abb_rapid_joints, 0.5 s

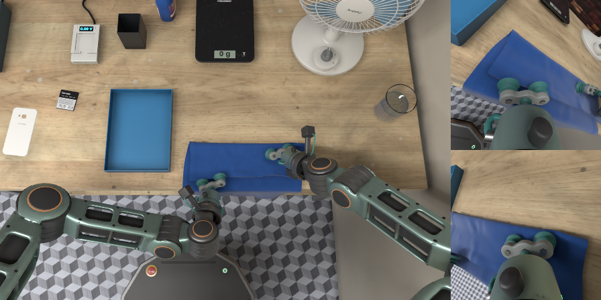R joints 73 62 67 103 11 9 97, 536 -287 887, 51 44 -74, 42 -88 -23, 40. L joints 55 0 68 94 -22 89 108, 456 -119 895, 80 -9 -59, 11 -95 30, 40. Torso joints 802. Camera 305 -145 1809, 24 -1 -97, 0 -100 1
T_ROB_R: MoveAbsJ [72.8,62.4,67.5,103.2,11.5,9.1,96.8], vmax, fine, tool0;
T_ROB_R: g_MoveTo 40.0;
T_ROB_L: MoveAbsJ [55.1,-0.4,68.2,94.3,-21.6,89.0,108.3], vmax, fine, tool0;
T_ROB_L: g_MoveTo 40.0;
Set_torso [802.2];

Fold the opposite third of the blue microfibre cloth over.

T_ROB_R: MoveAbsJ [72.8,68.6,66.9,116.9,7.4,23.6,99.0], vmax, fine, tool0;
T_ROB_L: MoveAbsJ [56.5,0.4,70.6,101.4,-20.3,94.6,104.0], vmax, fine, tool0;
